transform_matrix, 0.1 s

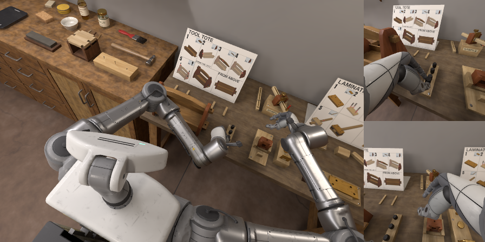R 661 -372 1058, 11 55 -83, 98 -19 0, 19, tips 15 26 134, 17 75 135, 7 47 80, -11 43 71. L 547 -228 942, 34 -45 -83, -80 -60 -1, 3, tips 16 -37 134, 18 -64 135, 7 -47 72, -11 -44 63. Base. Camera -10 -150 1815, 52 16 -84, 43 -90 10
right matrix: 0.154 0.982 0.111 0.661 0.812 -0.190 0.552 -0.372 0.564 0.005 -0.826 1.058; gripper: 0.019; thumb: 0.015 0.026 0.134; index: 0.017 0.075 0.135; middle: 0.007 0.047 0.080; ring: -0.011 0.043 0.071
left matrix: 0.493 -0.800 0.341 0.547 -0.664 -0.600 -0.447 -0.228 0.562 -0.006 -0.827 0.942; gripper: 0.003; thumb: 0.016 -0.037 0.134; index: 0.018 -0.064 0.135; middle: 0.007 -0.047 0.072; ring: -0.011 -0.044 0.063
base: 0.000 0.000 0.000

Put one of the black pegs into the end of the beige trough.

right matrix: 0.154 0.982 0.112 0.661 0.812 -0.190 0.552 -0.372 0.563 0.005 -0.826 1.058; thumb: 0.014 0.026 0.133; index: 0.016 0.075 0.136; middle: 0.007 0.046 0.080
left matrix: 0.485 -0.808 0.335 0.547 -0.671 -0.589 -0.450 -0.228 0.561 -0.006 -0.828 0.980; gripper: 0.000; thumb: 0.017 -0.047 0.131; index: 0.019 -0.054 0.132; middle: 0.007 -0.047 0.070; ring: -0.011 -0.045 0.061
